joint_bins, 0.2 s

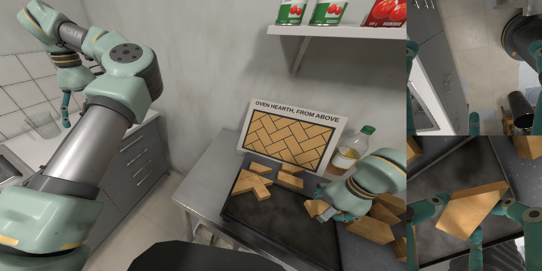R joints 106 72 -116 127 -122 90 18, 382 -353 136, 7 1 -100, -98 -18 -7, 50, tips 0 -43 147, 22 17 145, -24 17 145. L joints 112 -10 83 80 -63 -130 63, 485 433 379, 0 0 -100, 0 -100 0, 142, tips 0 82 147, 71 -41 147, -71 -41 147. Torso joints 481. Base. Camera 112 10 628, 77 11 -63, 14 -99 0

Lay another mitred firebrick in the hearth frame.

129 105 126 116 137 119 128 64 128 128 128 128 128 128 128 128 128 129 128 128 127 127 127 129 255 128 128 128 128 128 128 128 128 128 126 128 128 128
